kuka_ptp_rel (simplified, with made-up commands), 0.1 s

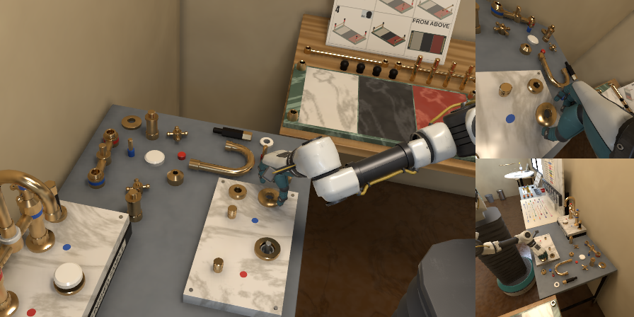R joints -30 46 108 1 -70 92, 279 -512 62, 0 -1 -100, 41 -91 1, 42, tips 15 8 124, 15 86 126, 6 44 74, -10 40 66, -21 39 60. Torso joints 453. Base. Camera 504 299 938, -12 -72 -69, -99 9 8

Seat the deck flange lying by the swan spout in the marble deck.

PTP_REL {A1 0.34, A2 -0.53, A3 -0.51, A4 -0.30, A5 0.27, A6 -0.41}
GRIP(41.7)
